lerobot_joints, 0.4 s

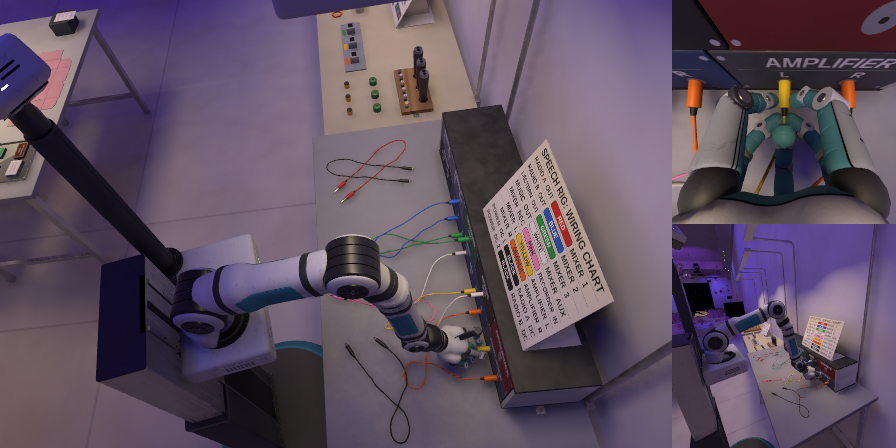R joints 14 63 105 -6 -31 145, 665 -139 890, 66 -12 -74, -69 -48 -54, 21, tips 0 -24 147, 23 -8 147, 4 8 143, 12 -17 93, -9 -1 143. Torso joints 876. Base. Camera 360 -472 2225, 2 54 -84, 96 -23 -13
{"j1.pos": 14.1, "j2.pos": 63.4, "j3.pos": 105.2, "j4.pos": -5.5, "j5.pos": -30.8, "j6.pos": 145.3, "grip.pos": 13, "thumb_x.pos": 0.0, "thumb_y.pos": -24.4, "thumb_z.pos": 146.8, "index_x.pos": 23.0, "index_y.pos": -7.8, "index_z.pos": 146.6, "middle_x.pos": 4.0, "middle_y.pos": 8.4, "middle_z.pos": 142.7, "ring_x.pos": 12.4, "ring_y.pos": -17.2, "ring_z.pos": 92.9, "little_x.pos": -8.9, "little_y.pos": -1.4, "little_z.pos": 142.6, "t1.pos": 876.2, "forward.pos": 0.0, "left.pos": 0.0, "turn_left.pos": 0.0}

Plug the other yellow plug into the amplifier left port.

{"j1.pos": 14.1, "j2.pos": 63.3, "j3.pos": 105.1, "j4.pos": -5.5, "j5.pos": -30.7, "j6.pos": 145.4, "grip.pos": 16, "thumb_x.pos": 0.0, "thumb_y.pos": -24.7, "thumb_z.pos": 146.8, "index_x.pos": 22.7, "index_y.pos": -7.8, "index_z.pos": 146.6, "middle_x.pos": 8.8, "middle_y.pos": 14.3, "middle_z.pos": 142.3, "ring_x.pos": 11.9, "ring_y.pos": -16.7, "ring_z.pos": 93.0, "little_x.pos": -16.6, "little_y.pos": -4.3, "little_z.pos": 142.8, "t1.pos": 876.3, "forward.pos": 0.0, "left.pos": 0.0, "turn_left.pos": 0.0}
